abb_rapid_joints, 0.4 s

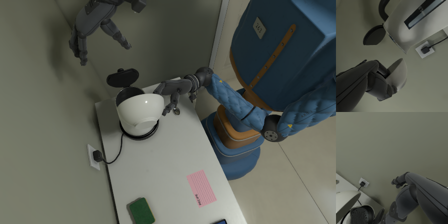R joints 102 10 -77 67 -116 88 -125, 614 -36 474, 0 0 -100, 100 0 0, 96, tips 17 -13 122, 29 106 124, 6 107 125, -18 107 121. L joints 24 2 -59 93 -82 -78 -2, 510 82 282, 56 82 12, -78 57 -27, 0, tips 17 -41 123, 24 -54 124, 6 -56 124, -14 -64 120. Torso joints 605. Camera 567 380 867, -11 -44 -89, -94 33 -4
T_ROB_R: MoveAbsJ [102.3,10.2,-77.0,67.3,-115.8,87.7,-125.2], vmax, fine, tool0;
T_ROB_R: g_MoveTo 96.0;
T_ROB_R: Set_thumb [16.8,-12.6,122.0];
T_ROB_R: Set_index [29.1,105.9,123.5];
T_ROB_R: Set_middle [5.6,106.9,124.6];
T_ROB_R: Set_ring [-18.0,106.8,121.1];
T_ROB_L: MoveAbsJ [23.5,2.5,-59.3,93.5,-81.5,-78.2,-1.6], vmax, fine, tool0;
T_ROB_L: g_MoveTo 0.0;
T_ROB_L: Set_thumb [17.2,-40.6,122.7];
T_ROB_L: Set_index [24.2,-54.5,123.6];
T_ROB_L: Set_middle [5.6,-55.9,124.4];
T_ROB_L: Set_ring [-14.1,-63.8,120.4];
Set_torso [604.8];

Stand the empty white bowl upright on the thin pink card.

T_ROB_L: MoveAbsJ [17.0,0.7,-53.3,99.4,-83.3,-88.0,11.1], vmax, fine, tool0;
T_ROB_L: Set_thumb [22.5,-67.3,109.5];
T_ROB_L: Set_index [23.2,-40.5,117.5];
T_ROB_L: Set_middle [5.6,-47.8,119.9];
T_ROB_L: Set_ring [-14.2,-59.7,119.0];
